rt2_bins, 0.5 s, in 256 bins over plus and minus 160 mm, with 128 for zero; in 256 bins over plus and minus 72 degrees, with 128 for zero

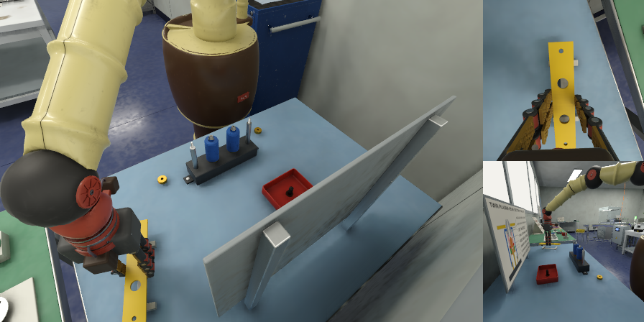R 553 -616 882, 0 0 -100, -49 -87 0, 39. Camera 785 -570 1377, -46 45 -76, 67 74 4

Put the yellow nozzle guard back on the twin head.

0 126 134 182 128 128 156 197
